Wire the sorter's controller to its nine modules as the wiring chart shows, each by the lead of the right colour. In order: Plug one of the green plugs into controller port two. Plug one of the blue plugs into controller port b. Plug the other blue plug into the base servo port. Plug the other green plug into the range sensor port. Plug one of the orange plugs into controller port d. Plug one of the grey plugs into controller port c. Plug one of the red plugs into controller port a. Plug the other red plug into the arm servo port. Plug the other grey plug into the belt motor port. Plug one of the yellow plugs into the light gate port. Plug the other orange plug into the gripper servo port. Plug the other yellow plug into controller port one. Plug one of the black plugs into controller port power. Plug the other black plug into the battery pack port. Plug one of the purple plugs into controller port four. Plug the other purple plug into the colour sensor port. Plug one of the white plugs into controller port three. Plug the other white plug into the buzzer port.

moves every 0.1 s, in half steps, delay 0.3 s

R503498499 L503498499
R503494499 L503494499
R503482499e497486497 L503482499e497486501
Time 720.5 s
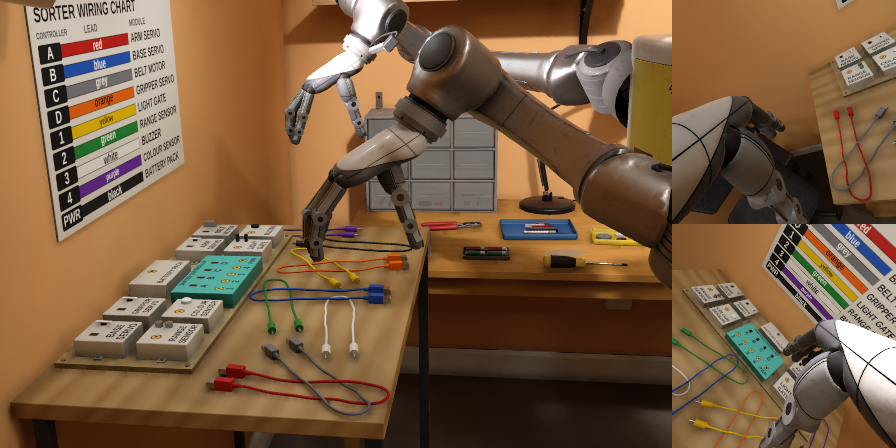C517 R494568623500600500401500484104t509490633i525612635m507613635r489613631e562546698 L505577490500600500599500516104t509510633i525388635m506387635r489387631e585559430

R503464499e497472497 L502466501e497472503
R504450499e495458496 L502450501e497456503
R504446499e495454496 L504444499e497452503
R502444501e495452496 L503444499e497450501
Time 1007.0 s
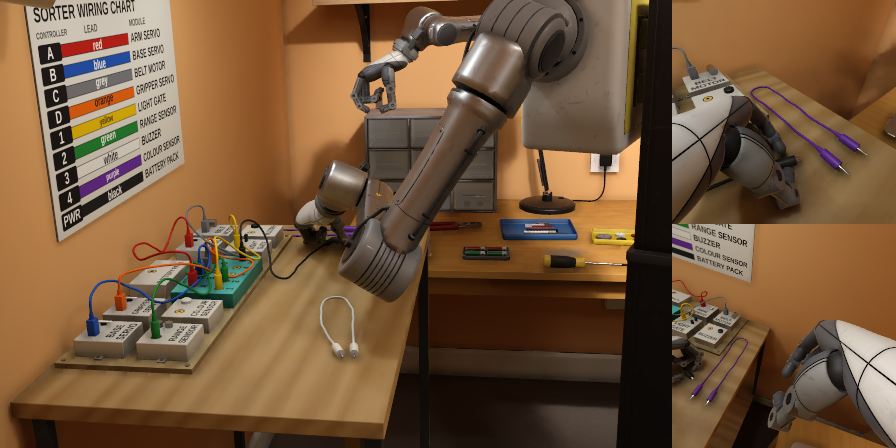C517 R520575728493594466402500522010t517532622i518569623m507547580r489544571e637529752 L492635671528584546585500448010t517468622i518431623m506453580r489457571e513603547

hold
Lt500497501i500503501
Lt500496501i500504501
Li500505500
Lt501495500i501506500
Lt501495500i501506500
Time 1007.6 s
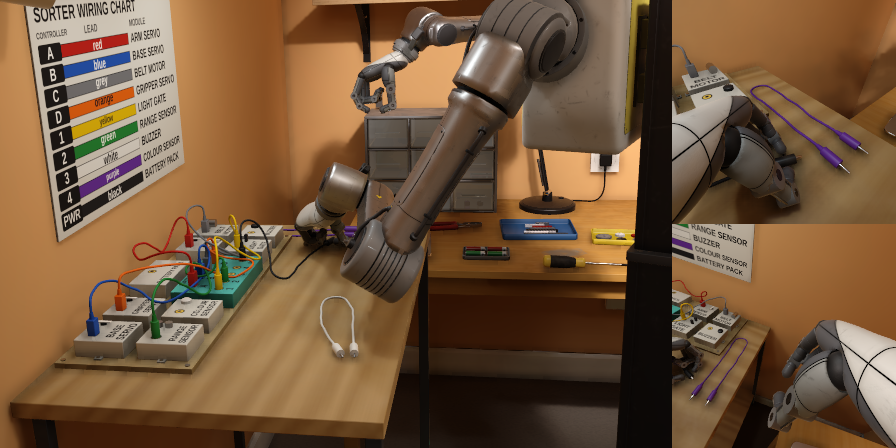C517 R520575728493594466402500522010t517532622i518569623m507547580r489544571e637529752 L492635671528584547586500448008t517467622i518432624m506453580r489457571e513603547

Lt501495500i501505500
Lt501493497i501507496r500500499
Lt502482492i503518489m500500497r500500497
Lt503472485i505527481
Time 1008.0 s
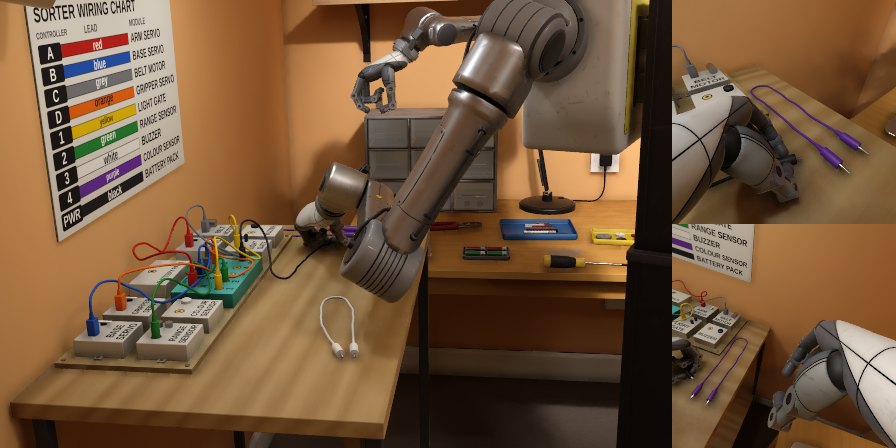C517 R520575728493594466402500522010t517532622i518569623m507547580r489544571e637529752 L492635671528584547586500448001t518462623i519437624m506453579r489457571e513603547

Lt503474488i505524484m500500496r500500497
L501494496t502479491i502519489m500500497r500500497
L501486496t501484494i502514493m500500497r500500497
L501472498t501487495i502512494m500500497r500499497
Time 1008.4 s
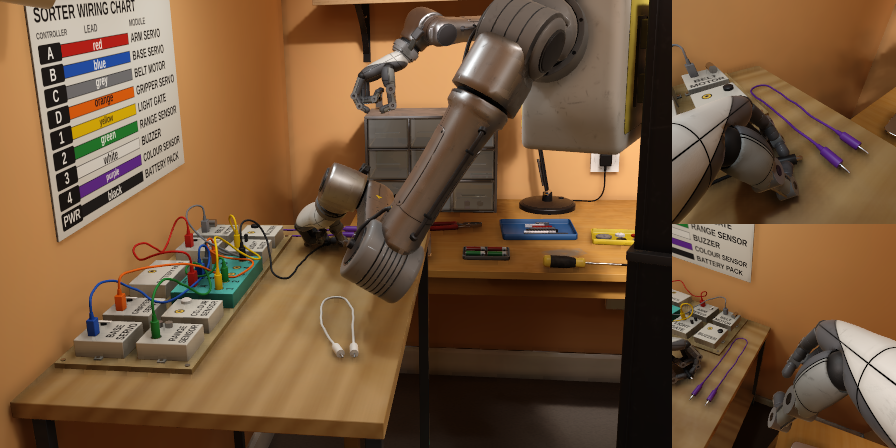C517 R520575728493594466402500522010t517532622i518569623m507547580r489544571e637529752 L492635671528584547586500448000t518461622i520439623m506453577r489457569e513603547

L501462498t501486495m500500497r500499497
L501458498t501486495m500500497r500499497e476484503
L501462498t501486495m500500497r500499497
L501472498t501486494m500499497
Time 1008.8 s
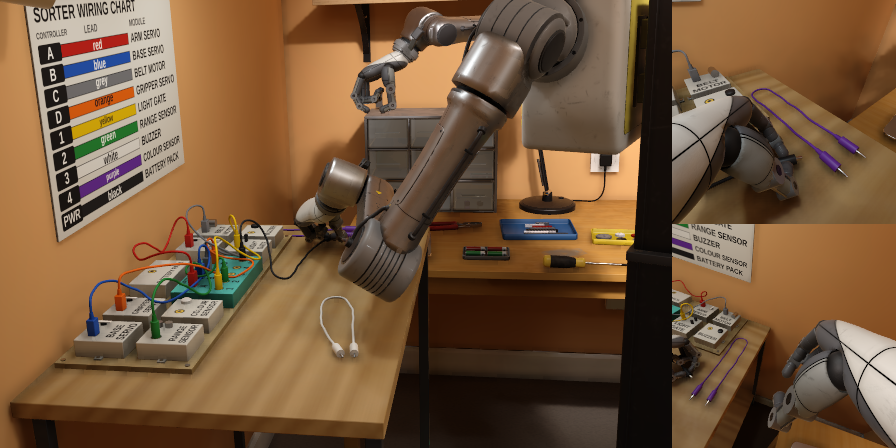C517 R520575728493594466402500522010t517532622i518569623m507547580r489544571e637529752 L492632671528584547586500448000t518461622i519439623m507453573r489456565e513603547

Lt501486494r500499498
Lt501486494m500499498r500499499
Lt501486495m500499499r500498499
L501498498t501486495
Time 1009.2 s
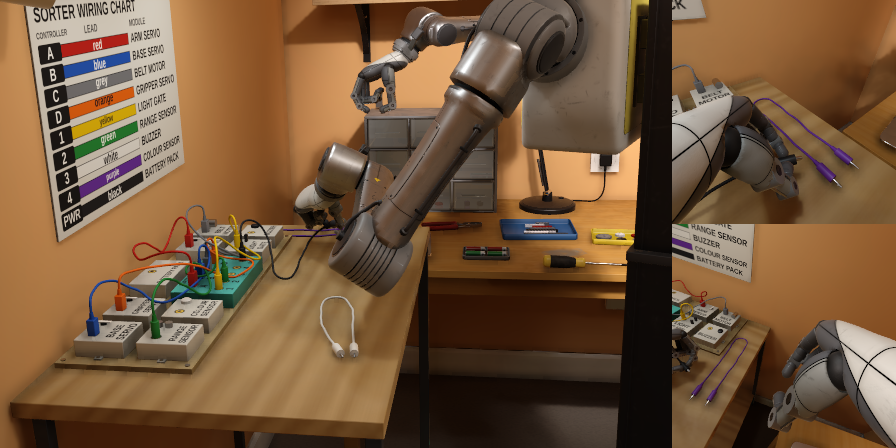C517 R520575728493594466402500522010t517532622i518569623m507547580r489544571e637529752 L492625671528584547586500448000t518461622i519439623m507453569r489455561e509600547

L497480497495504503500t501486495
L491454495487508508500t501486494
L486424491479514514500t502484493i503514492
L484404491473518519500t502481491i504517490
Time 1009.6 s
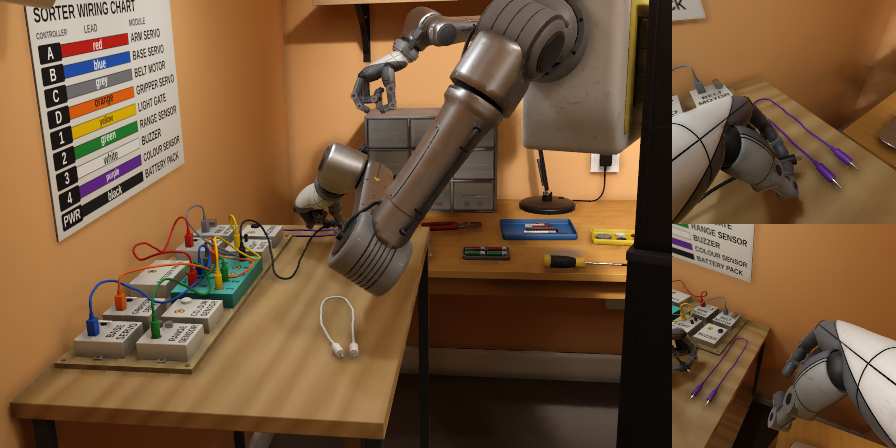C517 R520575728493594466402500522010t517532622i518569623m507547580r489544571e637529752 L492625671528584546585500448000t518461622i519439623m507452568r489453560e509600547

L476394484469520524500t502478490i503520488e408406537
L466396476469520526500t503475488i504523485e412398532
L449416464469520526500t503472486i505525483e426400514
L433438453468520527500t503471485i505526482e441410495
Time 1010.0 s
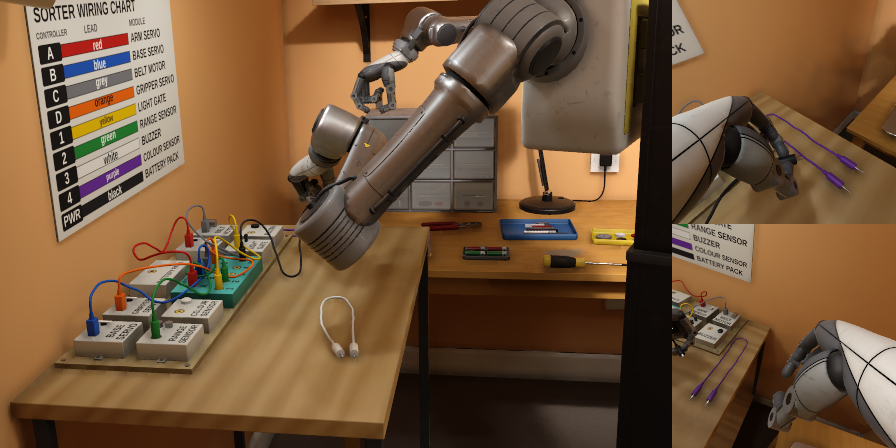C517 R520575728493594466402500522010t517532622i518569623m507547580r489544571e637529752 L489610669522593530580501440000t518461622i519439623m507452568r489453560e497591551

L422462443470520528500t503471485e454420479
L419478440472518529500t503474487i505524484e464432467
L417488439474518529500t503477489i504521487
L417490439475518532500t502481491i503517490m500499499r500500499
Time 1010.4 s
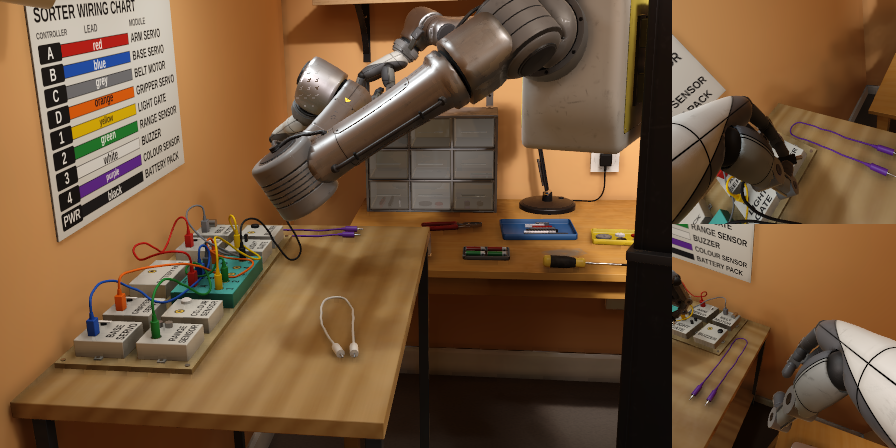C517 R520575728493594466402500522010t517532622i518569623m507547580r489544571e637529752 L477595661506600507571501429000t518460622i520439623m507452568r489453560e482571554

L419492438477520532500t502483493i503515492
L419492438477520532500t502480491i503518489
L418494435479518533500t502477489i503521487r500500501
L420496436481518534500t503474486i504524484m500501501
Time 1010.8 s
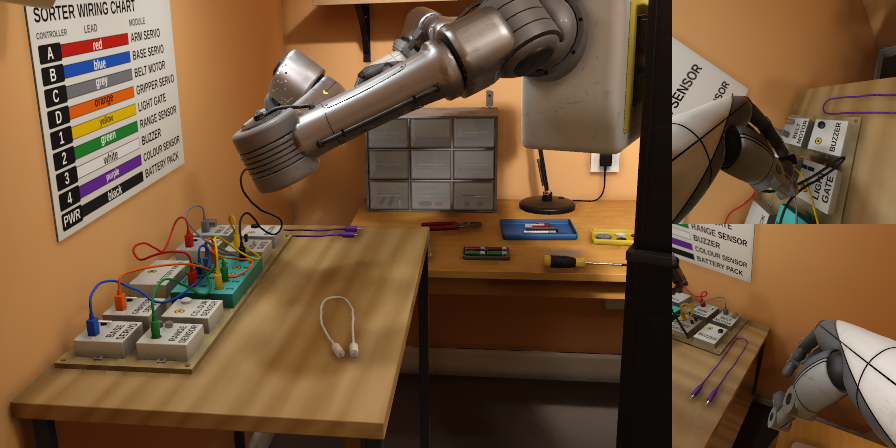C517 R520575728493594466402500522010t517532622i518569623m507547580r489544571e637529752 L459593648484598489560501420000t518460622i520439623m507451567r489453560e476559546

L420498436482518536500t503471485i504526482e502470450
L420496436482518536500t504471484
L420496436484518537500t504471484
L421498434484518535500t504471484
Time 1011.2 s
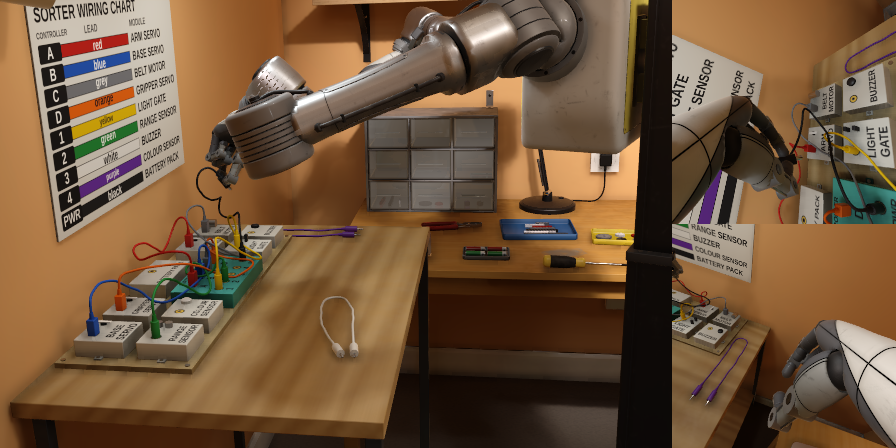C517 R520575728492594466402500522010t517532622i518569623m507547580r489544571e637529752 L440592635460589479549501413000t518460622i520439623m507451567r489453560e475552536

L422514437486518536500t504471484
L426534438489516534500t504471484
L440566451493514527500t504471484
L459590465496510520500t504471484e525556489
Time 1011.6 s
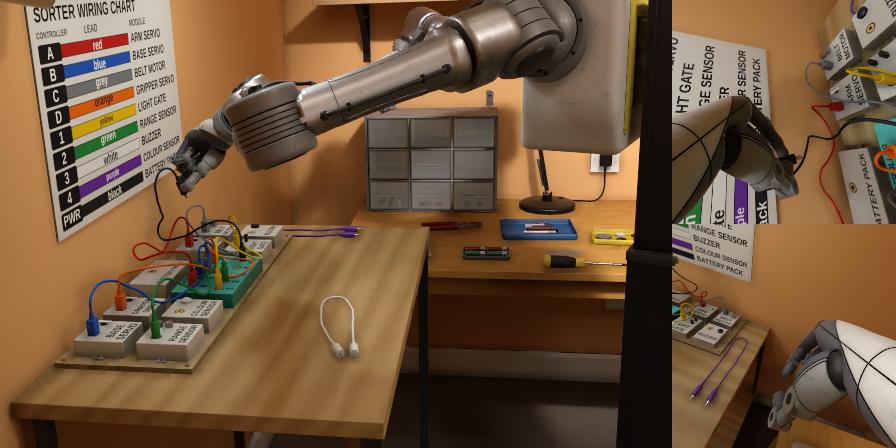C517 R520575728493594466402500522010t517532622i518569623m507547580r489544571e637529752 L422590622436573476537501407000t518460622i519439623m507452568r489453560e477547525

L479600481498506514500t504471484e524564504
L493592489499504510500t504471484
L497574495499504508500t504471484
L501556496t503474486i505524484
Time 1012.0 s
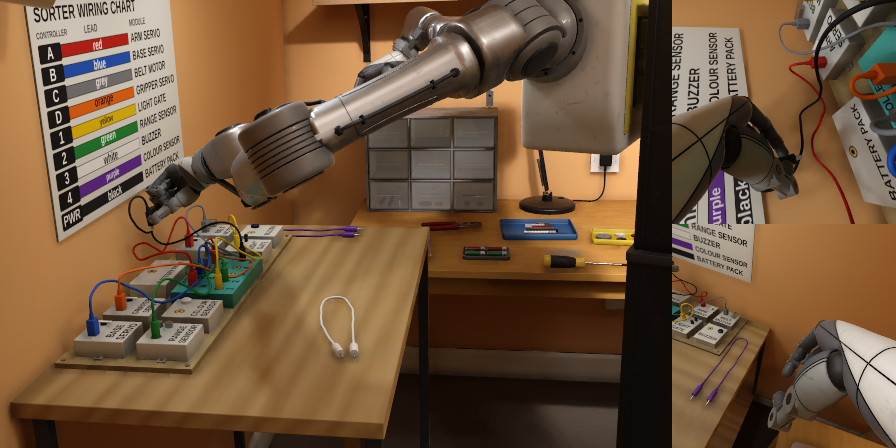C517 R520575728493594466402500522010t517532622i518569623m507547580r489544571e637529752 L410604613422559478528502404000t518460622i519439623m507452568r489453560e482553518

L501532498499502502500t503477488i504521487r500500499
L503512499t502482492i503516491m500499498
Lt501487494i502512494
L503498499t501487494m500500499
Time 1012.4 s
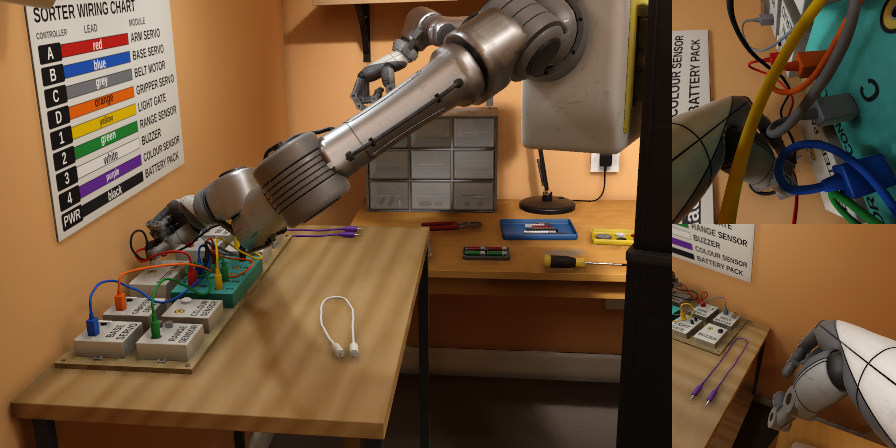C517 R520575728493594466402500522010t517532622i518569623m507547580r489544571e637529752 L409619612419555479526502403000t518460622i519439623m507452568r489453560e486564520

Lt501486494m500500501
Lt501486494
Lt501486494
L500496500t501486494r500500501
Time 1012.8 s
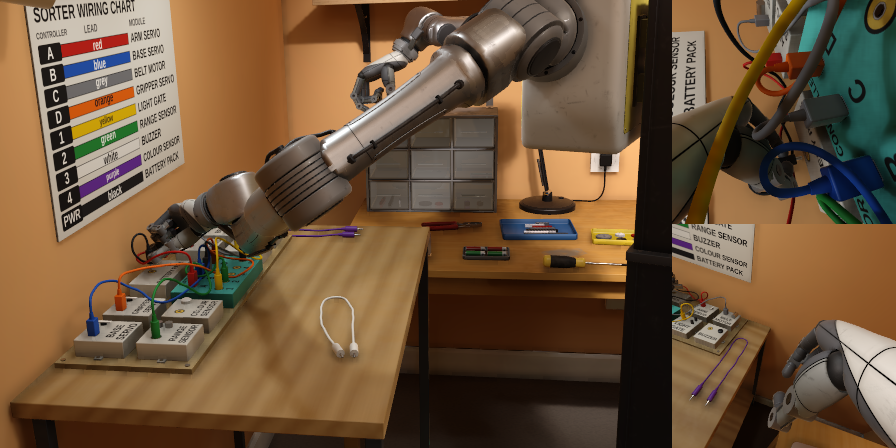C517 R520575728493594466402500522010t517532622i518569623m507547580r489544571e637529752 L409619612419555479526502403000t518461622i519439623m507451566r489453559e487565520

Lt501486494
Lt501486494
Lt501486494
Lt501486494
L503500499501500503500t501486494
L504504499500500506500t501486494
L504506499498500508500t501486494
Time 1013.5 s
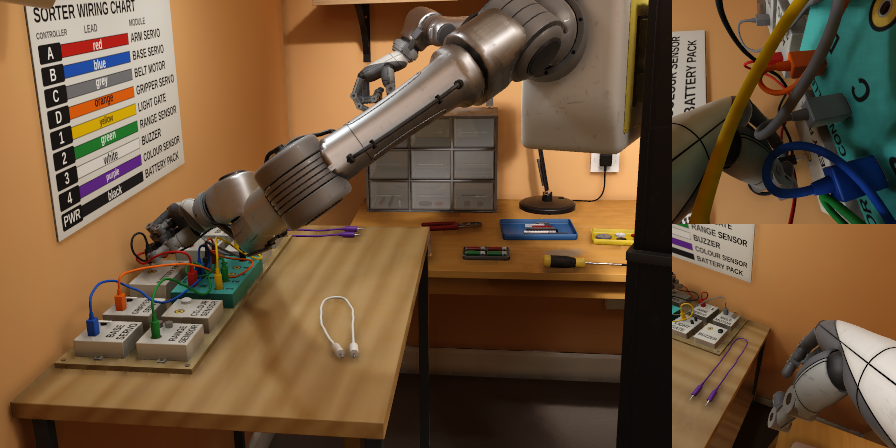C517 R520575728493594466402500522010t517532622i518569623m507547580r489544571e637529752 L409619612419555479526502403000t518461622i519439623m507451567r489453560e487565520

L503506499498500506500t501486494
L501506498t501486494
L503508499t501486494i502512494
L503508499t501486494
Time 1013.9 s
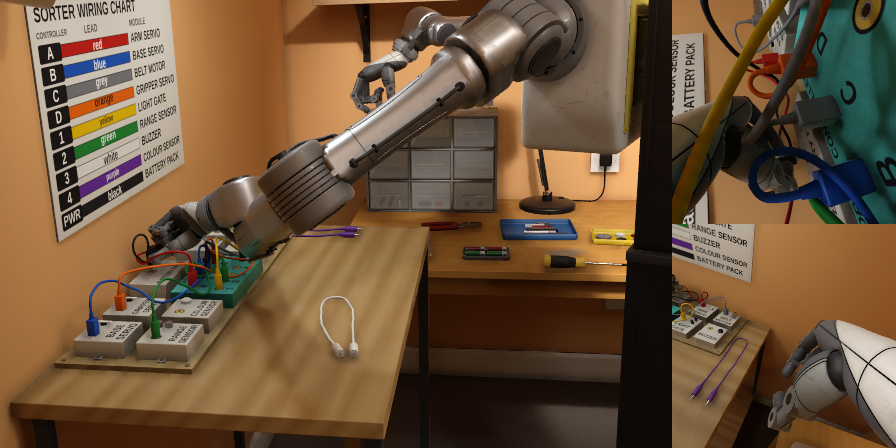C517 R520575728493594466402500522010t517532622i518569623m507547580r489544571e637529752 L409620612417552479526502403000t518461622i519439623m507451567r489453560e487567521

Lt501486495i502513493
Lt501484494i503515492
L501502498t502481492i504518490
Lt502478490i504521487
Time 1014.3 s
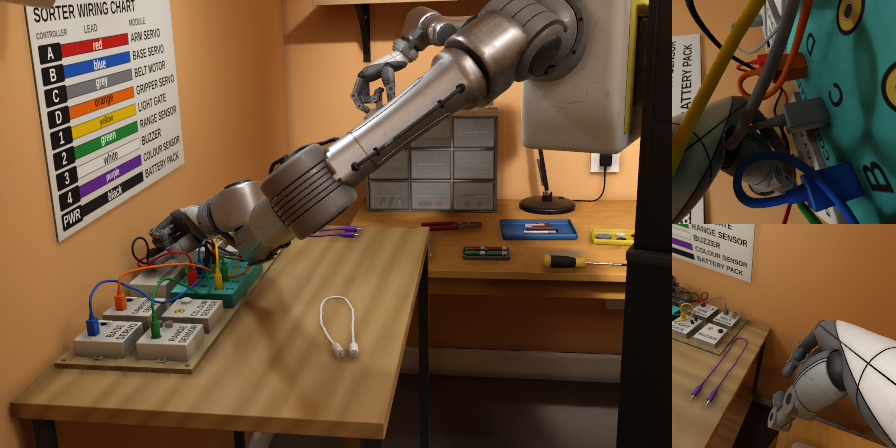C517 R520575728493594466402500522010t517532622i518569623m507547580r489544571e637529752 L409622612417551479526502403000t518461622i519439623m507451567r489453560e488568521

Lt503474488i505524485
L501504498t504471485i506526482
L501510498t504470484i506527481
L500514500t504470484
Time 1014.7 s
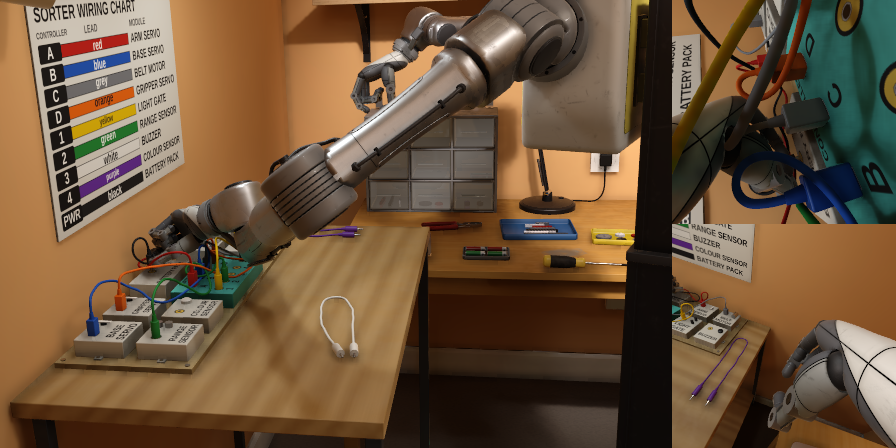C517 R520575728493594466402500522010t517532622i518569623m507547580r489544571e637529752 L409622612417552479525502403000t518461622i520439623m507451567r489453560e488569521

L500518500t504470484
L501520498t504469484
L501526498t504469484
L501526498t504469484
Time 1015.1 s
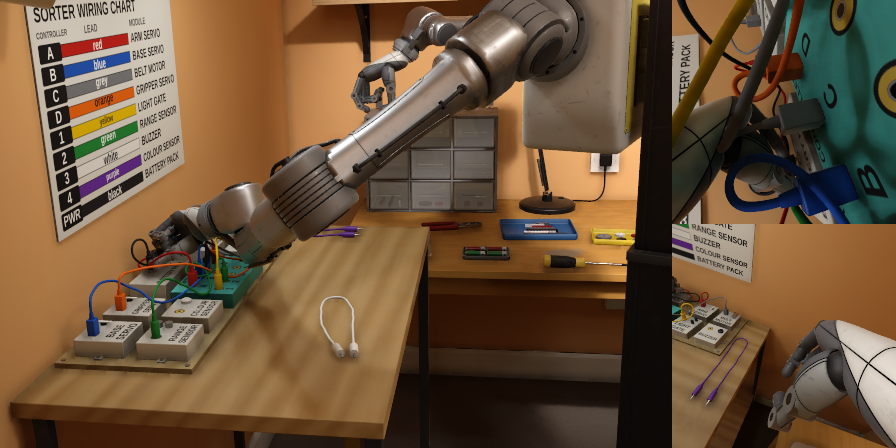C517 R520575728492594466402500522010t517532622i518569623m507547580r489544571e637529752 L409622612417551479526502403000t518461622i519440623m507451567r489453560e488569522

Lt504469485
Lt504469485
Lt504469485
Lt504469485
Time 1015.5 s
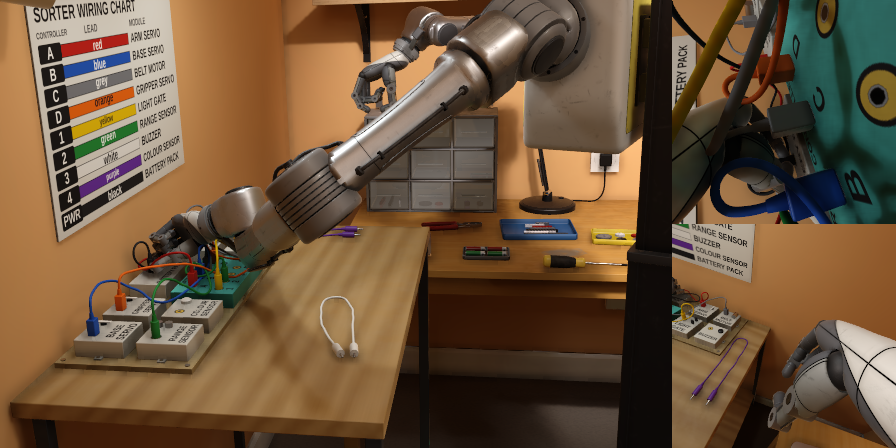C517 R520575728492594466402500522010t517532622i518569623m507547580r489544571e637529752 L409624612417551479525502403000t518461622i519440622m507451567r489453560e489571522

Lt503472486i505523484m500501501r500501501
Lt501485494i502511493m500501505r500502504
Lt499501500i499496500m500501507r500501507
Lt499507501i499490502m500501507r500502509
L499512497t499508501i499489502r500502507
Lt499507501i498488503
